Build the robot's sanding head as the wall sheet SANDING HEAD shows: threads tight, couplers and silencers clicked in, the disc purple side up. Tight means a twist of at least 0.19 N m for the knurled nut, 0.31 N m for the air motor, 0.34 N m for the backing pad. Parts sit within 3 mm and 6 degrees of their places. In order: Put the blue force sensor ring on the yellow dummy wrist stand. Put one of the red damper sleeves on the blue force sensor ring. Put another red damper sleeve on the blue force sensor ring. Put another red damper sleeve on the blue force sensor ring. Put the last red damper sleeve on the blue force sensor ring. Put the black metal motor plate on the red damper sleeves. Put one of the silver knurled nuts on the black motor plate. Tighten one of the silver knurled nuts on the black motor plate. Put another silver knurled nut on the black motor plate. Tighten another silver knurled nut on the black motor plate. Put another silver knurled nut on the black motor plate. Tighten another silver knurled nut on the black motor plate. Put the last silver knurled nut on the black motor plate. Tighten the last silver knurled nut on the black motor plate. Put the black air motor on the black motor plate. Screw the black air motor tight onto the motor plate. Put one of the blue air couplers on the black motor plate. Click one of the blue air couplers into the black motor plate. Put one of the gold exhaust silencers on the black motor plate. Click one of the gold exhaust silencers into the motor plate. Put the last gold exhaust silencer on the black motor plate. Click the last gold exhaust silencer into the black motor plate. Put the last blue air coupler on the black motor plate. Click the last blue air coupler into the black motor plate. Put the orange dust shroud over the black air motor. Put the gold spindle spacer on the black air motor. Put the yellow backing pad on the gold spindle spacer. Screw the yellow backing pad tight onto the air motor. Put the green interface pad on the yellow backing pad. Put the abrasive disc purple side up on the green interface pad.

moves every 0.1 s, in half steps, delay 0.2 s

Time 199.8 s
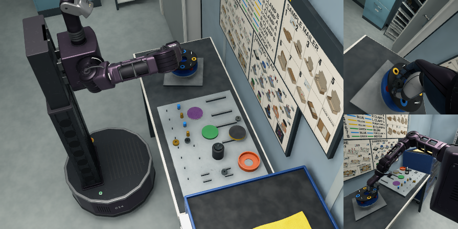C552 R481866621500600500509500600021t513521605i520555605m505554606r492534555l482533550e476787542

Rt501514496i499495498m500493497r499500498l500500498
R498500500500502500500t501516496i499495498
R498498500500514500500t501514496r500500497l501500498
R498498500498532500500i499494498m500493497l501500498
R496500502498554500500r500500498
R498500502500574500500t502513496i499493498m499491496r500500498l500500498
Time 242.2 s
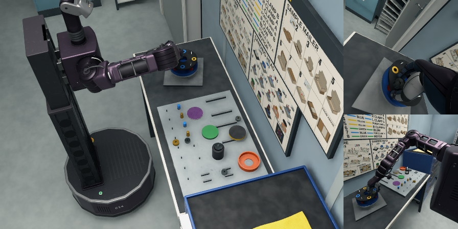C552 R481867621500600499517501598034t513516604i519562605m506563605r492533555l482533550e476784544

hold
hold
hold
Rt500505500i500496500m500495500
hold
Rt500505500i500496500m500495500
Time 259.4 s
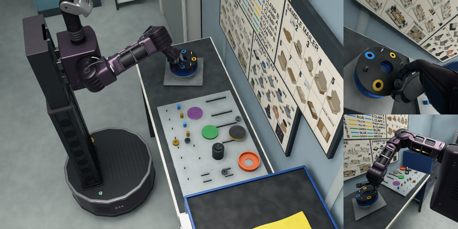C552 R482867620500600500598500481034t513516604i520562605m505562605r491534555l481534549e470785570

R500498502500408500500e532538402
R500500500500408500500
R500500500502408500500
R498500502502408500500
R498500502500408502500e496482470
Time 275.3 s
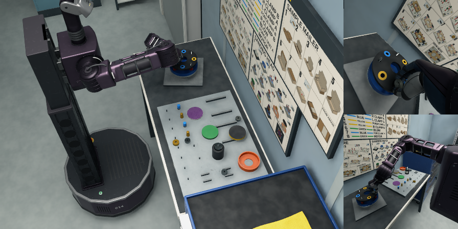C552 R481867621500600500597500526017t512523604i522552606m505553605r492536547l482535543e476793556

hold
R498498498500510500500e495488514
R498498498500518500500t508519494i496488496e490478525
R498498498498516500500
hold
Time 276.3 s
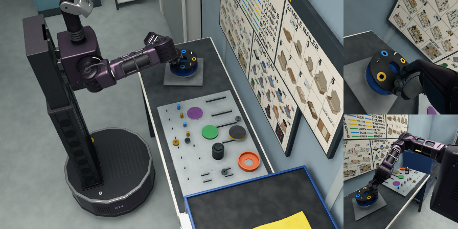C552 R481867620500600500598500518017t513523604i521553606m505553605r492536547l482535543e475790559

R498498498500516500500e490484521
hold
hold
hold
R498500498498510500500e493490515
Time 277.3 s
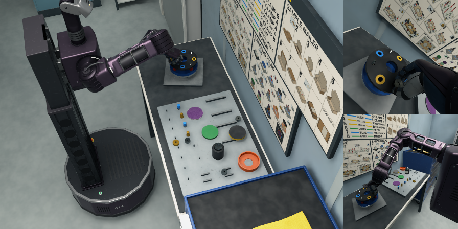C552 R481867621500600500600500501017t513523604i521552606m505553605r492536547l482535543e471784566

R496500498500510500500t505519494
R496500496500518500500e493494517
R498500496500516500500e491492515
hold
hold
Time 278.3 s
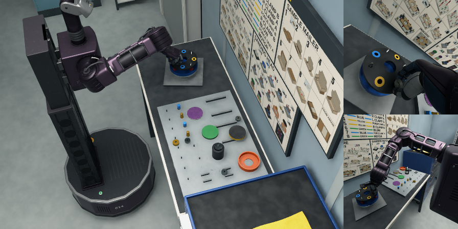C552 R481867621500600500599500486017t512523604i521552606m505553605r492536547l482535543e470785570

hold
hold
R498498496500512500500
R498498496500520500500
hold
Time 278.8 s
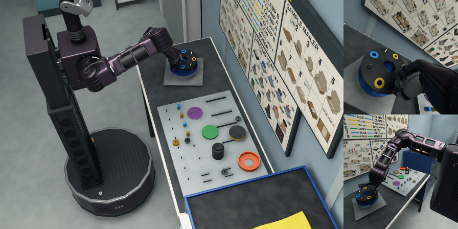C552 R481867621500600501599500483017t512523604i521552606m505553605r492536547l482535543e471785570

R496500496498508500500
hold
hold
R498498496500510500500t509519494i497487495
R498498496500518500500e493498511
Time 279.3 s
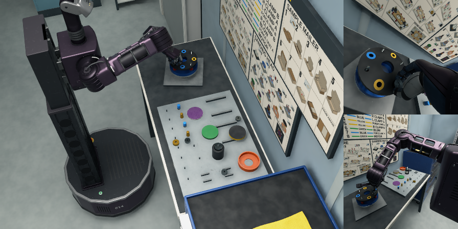C552 R481867620500600500597500475017t512523604i521552606m505553605r492536547l482535543e470786571

R498500500500516500500e493496511
Rt508520493m499494498
hold
hold
R498498502500510500500e495496508
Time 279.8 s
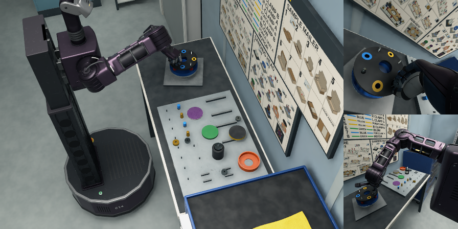C552 R481867620500600500594500466017t513522604i521553606m504551604r492536547l482535543e469786573

R498498500500518500500e491494515
R500498502500516500500e491494513
hold
hold
hold
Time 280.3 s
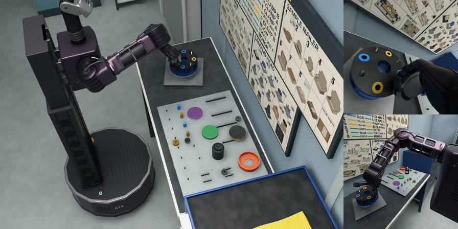C552 R481867620500600500591500458016t512523604i521553606m504551604r492536547l482535543e468785575

R500500502500510500500e495496508
R500500502500518500500e491494515
R500498502500516500500
hold
hold
Rt508515496i497489496m500497499
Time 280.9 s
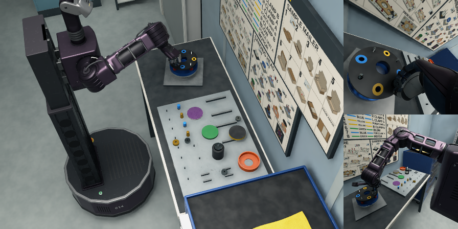C552 R481867620500600500587501451016t511523604i521553606m504551604r492536547l482535543e467784577

Rt503505499i499496499m500499500
Rt500499500i500501500m500501500
R498500500t501497500i500503500m500503500
Rt501495500i500505500m500505500
Rt502492500i500511499m500511500r500498502l500498502
Rt502495500i499508499m501509500r500497503l500499502
Rt502499500i499504499m501505500r500498506l500499503
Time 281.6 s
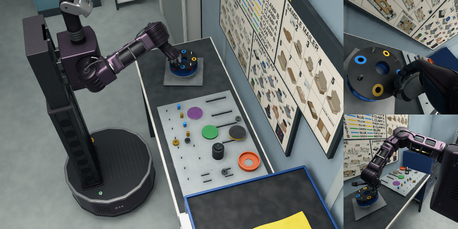C552 R481867620500600501587501450026t510518604i521557606m504555605r492536547l482535543e467784577

Ri499500500
Rr500500503
Rr500500502l501498503
Rr500500502l501499503
hold
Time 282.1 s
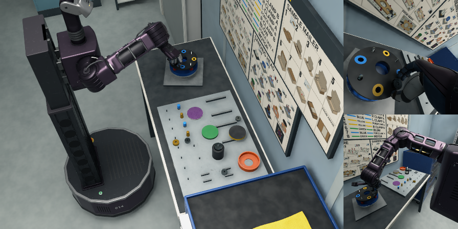C552 R481867620500600500587501450035t512516604i520563605m505562605r492533554l482533547e467784577

Rl500500501
Rl500500501
hold
hold
hold
R500500500
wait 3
R498498500500484500500e509504487
R498498500500466500500e519510469
R500500500500444500500e524510454
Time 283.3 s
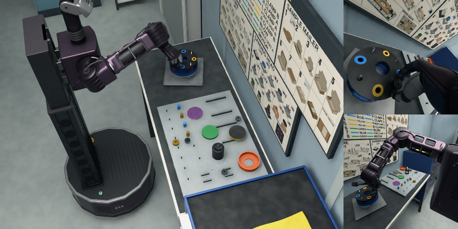C552 R481867620500600500587501451034t512516604i520563605m505562605r492534555l482533550e467785576

R500500500500428500500e518492453
R498498502500420500500e512478453
R496498502500418500500e519490441
R496500502500418500500e533526418
R498500502502418500500e536550405
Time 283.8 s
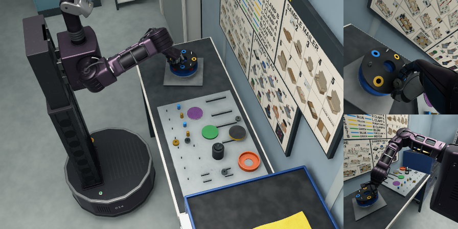C552 R481867620499600500600501505034t512516604i520563605m505562605r492534555l482533550e472783564

R500500502502418500500e525538412
R500500500502422500500e509510435
R498500502500434500500
R498498502500452500500
R500498502502474500500
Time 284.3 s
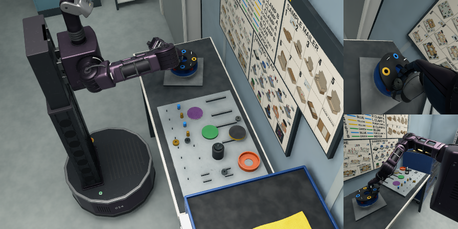C552 R481867620500600500572500569034t512516604i520563605m505562605r492534555l482533550e477789546

hold
hold
hold
hold
hold
Rt500505500i500496500m500496500
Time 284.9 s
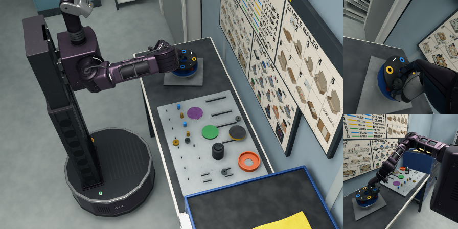C552 R482867621500600500560500580034t512516604i520563605m505562605r492534555l482533550e477788544

hold
Ri500495500m500496500
Rt500504500i500495500m500496500
Ri500496500m500496500
Rt500504500i500495500m500496500
Rt500499500i501500500m500496500
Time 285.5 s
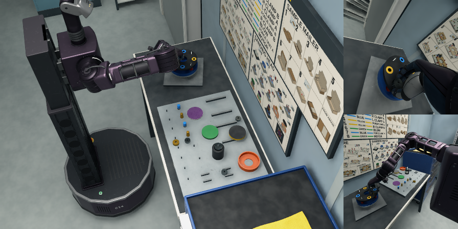C552 R482867621500600500560500580022t513522604i520556605m505556605r492534555l482533550e477788544

Rt500501500i500499500m501500500
Rt501511497i499495498m500497498r500500499l500500499
Rt502520494i498490497m500493497r500500498l500500498
Rt502518494r500500497l501500498
R498498502m499492498l501500498
Rr500500498l501500498
Rt503516495m500493497r500500498l500500498
Rm500493497r500500498l500500498
hold
Rt503517495r500500498l500501498
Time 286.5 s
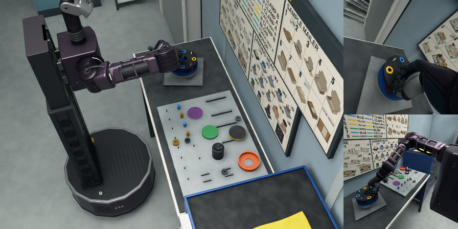C552 R482867620500600500560500580018t512524604i520555605m505553605r492533550l482533545e477788544

hold
R496498504
Rr500501499l500501499
hold
Rt504520493i499490497m500492496
Rt504522492i499489497m500491496r500501499l500501499
Rt504524491i499488496m500490496
R498498502500508500500
R498498504500518500500i498488496r499501499
R496498504498524500500t505524491
R496498504500524500500
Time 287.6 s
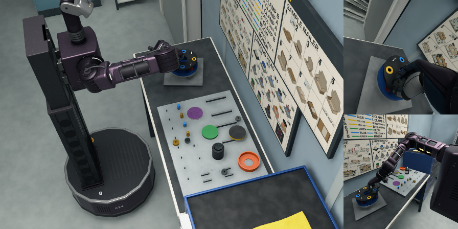C552 R482867620500600500563500578017t512524604i521554605m505553605r492535547l482535543e477789545

R498498502500516500500
R498498502
hold
Rt509524491m500490495
hold
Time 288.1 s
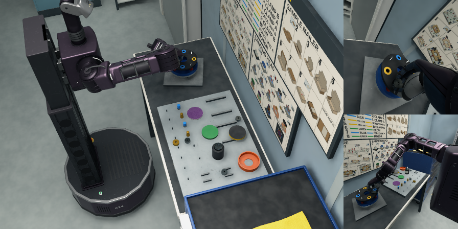C552 R482867621499600500573500569017t509524604i520554605m505553605r491536547l482535542e477790546

R498498502500506500500
R498498502500514500500
R498498502500522500500
R498498502500524500500t510525490
R498498502500520500500
R498498502
Rt511525491i497488496m498488495
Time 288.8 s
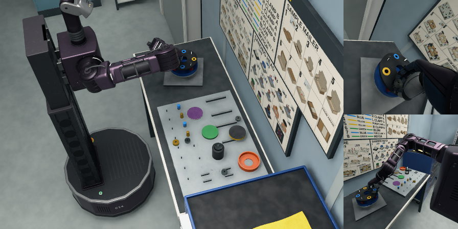C552 R481867620499600501581500558017t509524604i521554605m506554605r491536547l482535542e477791549

hold
hold
R500498500498510498500
R500498500498520498500
R500498502500526500500
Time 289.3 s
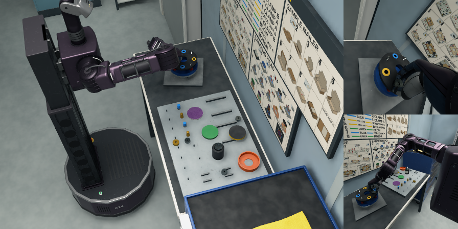C552 R481867621499600500583500556017t513524604i520554605m504553605r491536547l482535542e477791549

R502498500500524500500
R502498500500516500500
hold
hold
R500498498500512500500
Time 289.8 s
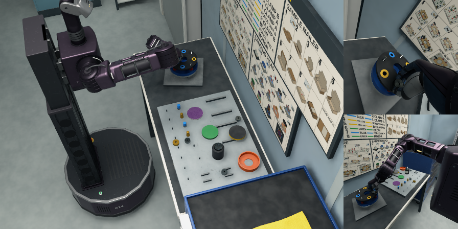C552 R481867621499600500591501541017t512524604i520553605m504553605r491536547l482535542e476792553

R500498498500520500500
R500500498500524498500
R500500498498524498500
R500498498498518500500
hold
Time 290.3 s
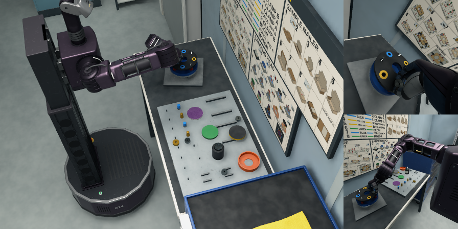C552 R481867621500600501595500530017t512524604i520553605m504553605r491536547l482535542e476792556

hold
R500500498500510500500e495484516
R500500498500520500500e490476527
R500500498500526500500e490480529
R500500500500524500500e490486527
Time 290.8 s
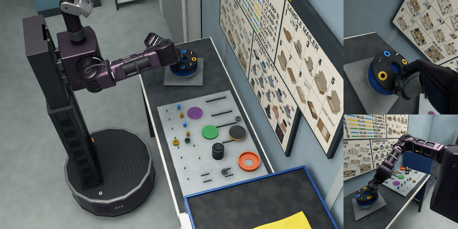C552 R481867621499600500598501521017t511524604i520554605m504553605r491536547l482535542e475790559

R500500502500516500500t509525490m501491496e492490519
hold
hold
hold
Rt507519494i498490497m500495498
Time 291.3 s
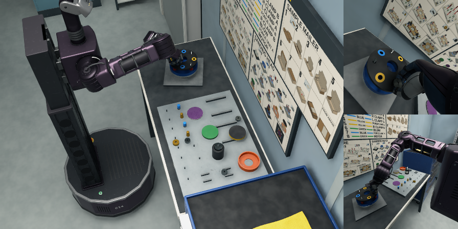C552 R481867620499600500600501508016t512524604i520554605m504551604r491536547l482535542e474788562

Rt503507498i499497499m500498499
Rt500499500i500501500m500501500
Rt500497500i500503500m500503500
Rt501496500i500505500m500505500
Rt502493500i500508500m500510501r500500503l500499503
Rt502493500i500505500m501508501r500499503
Rt501497500r500498506l501498505
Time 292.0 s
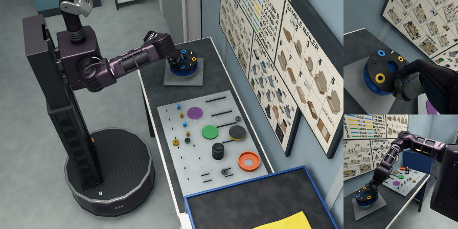C552 R481867620499600500600501508025t511519604i520559605m504556604r491536547l482535543e474788563

Rr500500503l500500503
Rt500501500r500500503l500500502
R498498500t500501500l500500501
Rr500500502l500500501
Rl500500501
hold
Rr500500501
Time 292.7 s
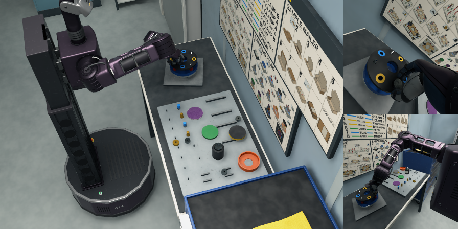C552 R481867620499600500600501508034t512516604i520562605m505562605r491535554l482534549e474788563

Rr500499501l501499501
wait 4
R498500500
hold
hold
Rt500505500i500495500m500495500
hold
Rt500505500i500495500m500495500
Rt500504500i500495500m500495500
Rt500504500i500495500m500495500
Rt500499500i500495500m500495500
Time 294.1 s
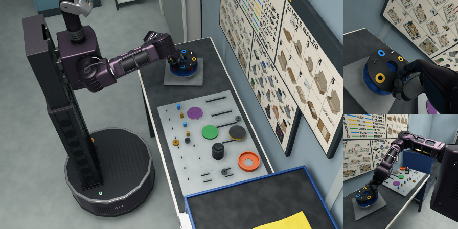C552 R481867620499600500600501508025t513520604i520557605m505557605r491534555l482533550e474788562

Rt500501500i500499500m500499500
Rt501507499i499497499m500498499
Rt501512497i499496498m500497498r500500497l500500498
hold
Ri499494498m500496498l501500498
Rt501510498m500495499r500500498l501500498
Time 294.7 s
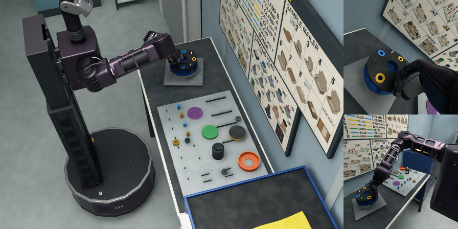C552 R481867620499600500600501508019t512522604i520554605m505554605r491534553l482533548e474788563

Rt501509498i499494499m500496499r500500498
Rt501507498i500495499m500497499r500500498l500500498
Rr500501498
Rl500501499
R498498502t501508499i499496499
R498496502
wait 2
R498494502
hold
R498494502
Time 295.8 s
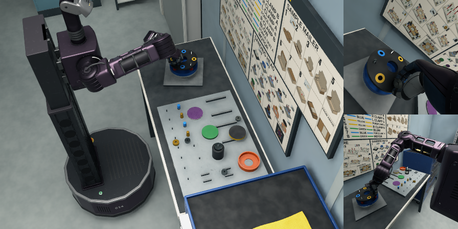C552 R481867620499600500600501508020t512521605i520554605m505553605r492534550l482534545e474788563

Rt501510498i499495499r500501499l500501499
Rm500496499
Rt502511497r500501498l500501499
Rl500500499
R498496500
R500494500i499494498r500501499l500500499
R500492502
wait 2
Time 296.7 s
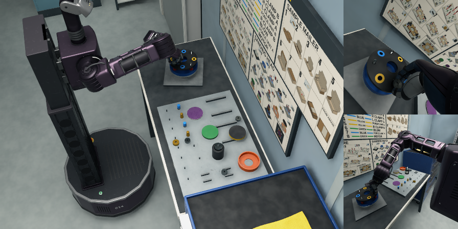C552 R481866620499600500600501508019t513521605i520554606m505553606r492536547l482535543e474787562

R498496500
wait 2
R498494500
Re494486505
R498494500
Rt500507499
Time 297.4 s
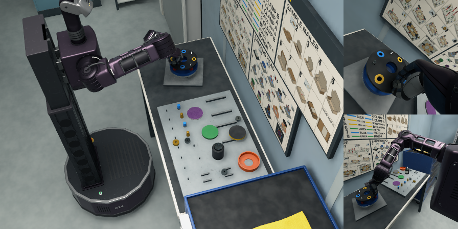C552 R482866620499600500600501508018t513522605i520553605m505553605r492536547l482535543e474787562

Rt500505499i500498500m500497499r500499500l500500501
Rt500506499
hold
Rt499504499i500499500m500498499
Rt499498500i500505501m500503500r500499502l501499502
Rt499491500i500511500m500509500r500499506l501498505
Rt499489500i501513500m500511500r500499507l500499503
Rt499489501i500509500
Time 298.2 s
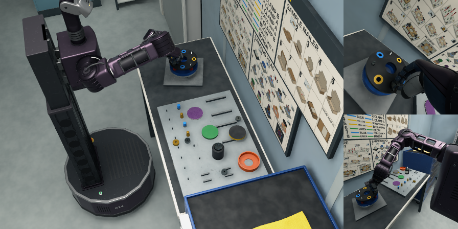C552 R482865620499600501600501508016t513526604i520554605m506555605r492535550l482534546e473785563

Rr500499502l500500501
Rt500498500r500500501
Rr500500501
Rt500501500l501500502
Rl500500501
Rl500500501
hold
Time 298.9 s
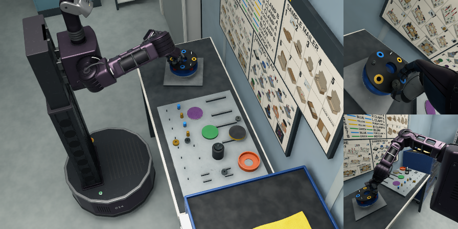C552 R481865620499600500600501508034t513516604i520563605m506563605r492534556l482533550e473785563

hold
R498500502500494498500
R498500504500486498500
R498502502500476500500
R498502500500468500500
R498502500500464500500e511508469
R496502502500462500500e513520463
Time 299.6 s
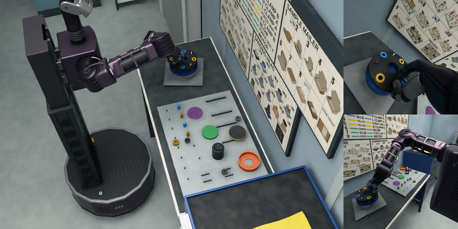C552 R481866620500600500598500520034t513516604i520563605m506563605r492534556l482533550e473785561

R498504502500464500500e516530457
R498504502500464500500e513530459
R498504502500464500500e509520465
R498504500500464500500
R498504500500464500500
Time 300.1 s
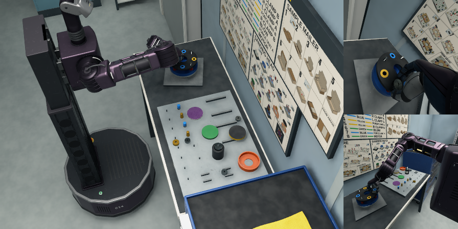C552 R481867621500600500586500550034t513516604i520563605m506563605r492534556l482533550e476789552

R498502502500464500500
R498502502500464500500
R498502502500466500500
R498502502502472500500
R498502500502478500500
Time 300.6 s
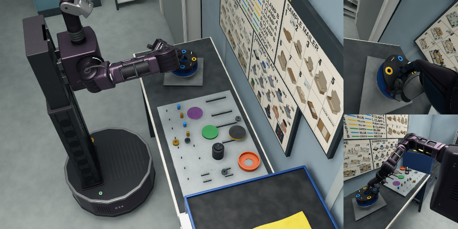C552 R481868621500600499564501577034t513516604i520563605m506563605r492534556l482533550e477790545

R498500500500488500500
hold
hold
hold
Rt500505500i500496500m500495500
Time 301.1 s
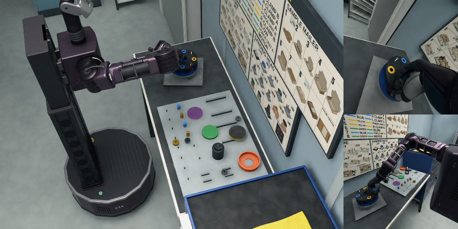C552 R481868621500600500556500583034t513516604i520563605m506563605r492534556l482533550e477789544

hold
Rt500505500i500496500m500495500
Rt500504500i500496500m500495500
Rt500504500i500496500m500495500
Rt500499500i500496500m500495500
Ri500495500m500501500
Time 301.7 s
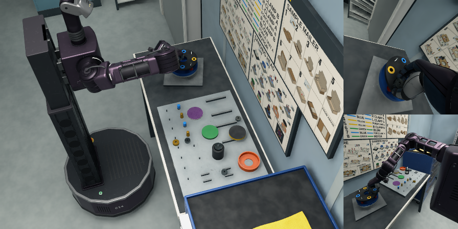C552 R481868621500600500556500583022t513522605i520557605m506556605r492534556l482533550e477789544

Rt501507498i500498499m499497498
Rt502520494i499492497m499491496r500500498l500500499
Rt502524492i499490497m499489496l501500498
Ri498490497r500500497
Ri498489497l501500498
Rm500489496r500500498l500500498
Rr500500498l500500498
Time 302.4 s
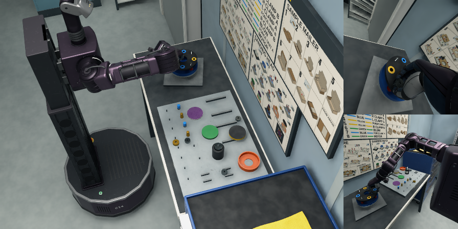C552 R481868621500600500556500583018t512524604i520554605m504554605r492534553l483533547e477789544

hold
R500498502500502500500r500500498l500500498
R500500502500510500500
R498500502500522500500r500500498l500501498
R498500502500528500500
R500500500500526500500
R500500500500518500500t505524491m500489495r500501499l500501499
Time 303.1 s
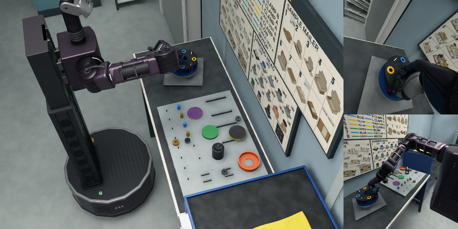C552 R481868621499600500564500577018t511524604i520554605m505554605r492534549l482534544e477791545

Rt507527490i498488496m500487494
Rt508529488i498487495m499486493
Rt508531486i498486494m499485492r499501499
hold
R500498500498506500500t509531486m500485493
R500498500498520500500
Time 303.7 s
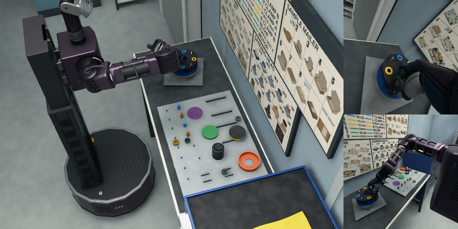C552 R481868621499600500571500570017t509524604i520553605m505553605r492535547l482535543e477792546

R500498502500530500500
R498500502500534498500
R498500500500534498500e498500526
R500498500500534500500t512531486i497487495r500501499
R500498500500526500500
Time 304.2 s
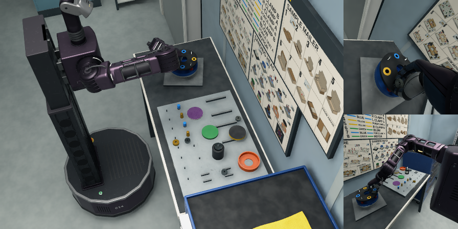C552 R481868621500600500582500557017t508524604i521553604m507554605r491535547l482535543e477792549

R500498502500514500500t515531486m497483492
R498500502
hold
Rt516531485m498486493
hold
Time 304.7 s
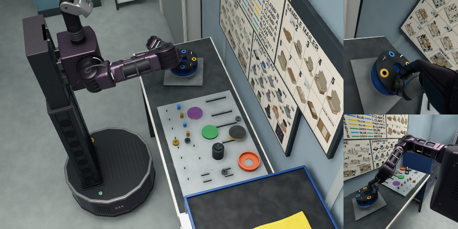C552 R481868620500600500591500542015t507525604i521553604m506552605r491536547l482535543e477793553

Rt517531485i497486495
R500498502500508500500t517531485m501488494
R500498504500522500500
R500498504500532500500t517531485i496484494
R498498506500534500500e493498534
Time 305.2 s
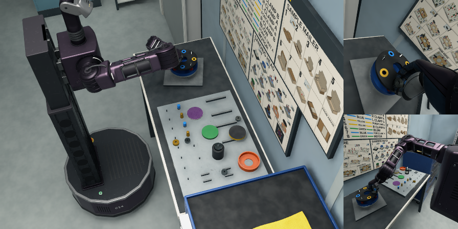C552 R482868620500600500593500537015t509525604i521554605m505551604r491536547l482535543e477793553

R495498510500528500500m499493497e491492531
Re494492522
hold
hold
Ri498482493m500494497
